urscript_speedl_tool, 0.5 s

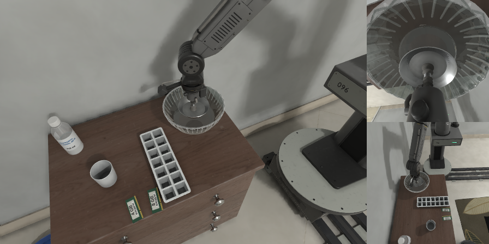R 0 549 506, 0 100 0, -39 0 92, 0. Camera 607, -5 77 63, 100 6 0

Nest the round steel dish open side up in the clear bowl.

speedl(in_tool([0.000, 0.001, 0.094, 0.00, 0.00, 0.00]), a=5)
rq_move(255)
